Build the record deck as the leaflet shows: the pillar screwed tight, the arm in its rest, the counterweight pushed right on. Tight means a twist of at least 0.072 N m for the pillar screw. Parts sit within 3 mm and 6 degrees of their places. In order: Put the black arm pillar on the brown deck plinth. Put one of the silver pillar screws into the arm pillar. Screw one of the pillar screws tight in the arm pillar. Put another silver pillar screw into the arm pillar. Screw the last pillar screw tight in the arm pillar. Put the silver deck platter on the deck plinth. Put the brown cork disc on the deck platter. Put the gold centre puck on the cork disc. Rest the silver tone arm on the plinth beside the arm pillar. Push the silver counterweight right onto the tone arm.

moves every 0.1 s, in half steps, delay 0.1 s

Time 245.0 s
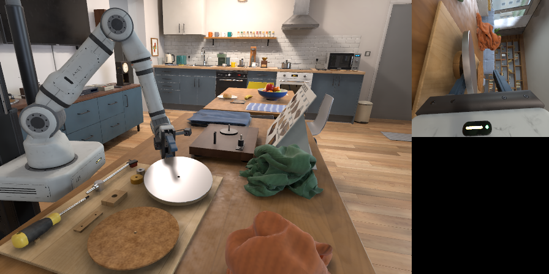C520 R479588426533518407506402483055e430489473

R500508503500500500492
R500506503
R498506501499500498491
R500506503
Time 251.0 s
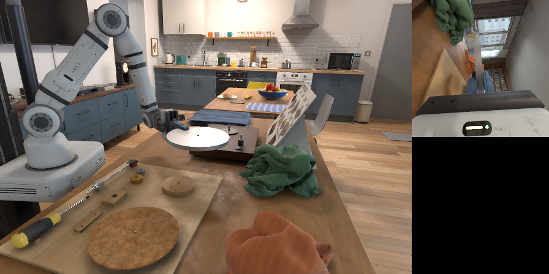C520 R489572451566501425501400500013e420485482

R516490557494484495500
R518490556494484495500
R517490554495482494500
R517492554496482495500
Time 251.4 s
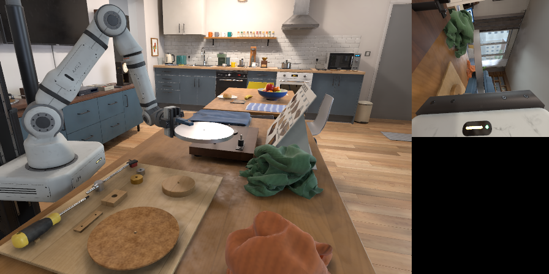C520 R492572462574500432501400501013e419485486

R517492554496484495500
R518490556496484495500
R518490556495484494500
R518492556495484494500
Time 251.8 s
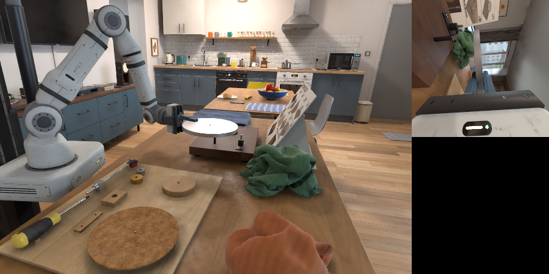C520 R496572474582501442501400501013e418485489

R518494556496484495500
R520494555496482495500
R521492554495484494500
R521496554495484494500
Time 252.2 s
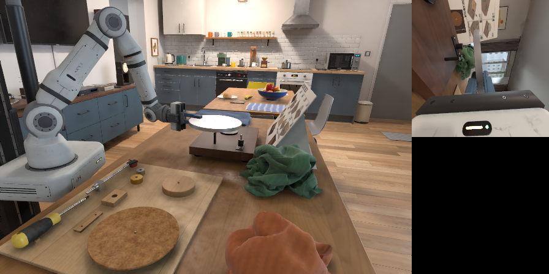C520 R500571485588501453501400501013e417486491

R523496552496486495500
R522494551498486494500
R520494552498486494500
R521498554498484494500
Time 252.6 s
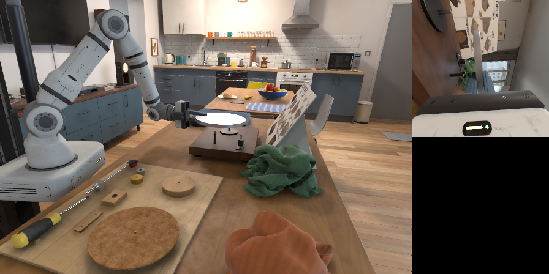C520 R505572498593501464501400502013e418488495

R523496552498484494500
R523498552498484494500
R521498554497482492500
R521502554498482494500
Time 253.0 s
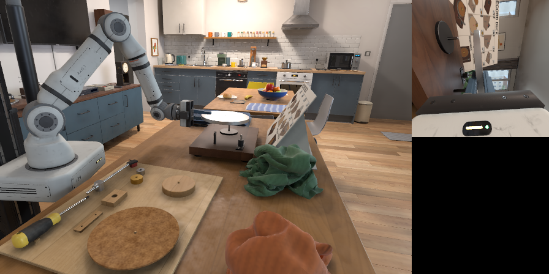C520 R510573508597501475502400502013e419489496

R519504550498482494500
R514510544500482493500
R511520536500484493500
R509526526498490494500
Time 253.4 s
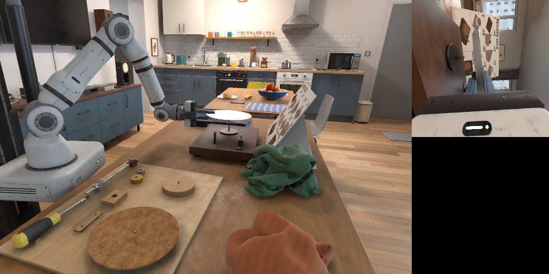C520 R514575519599501489501400502013e421492499

R506526518500494493500
R500520510500496493500
R499512506
R498502501
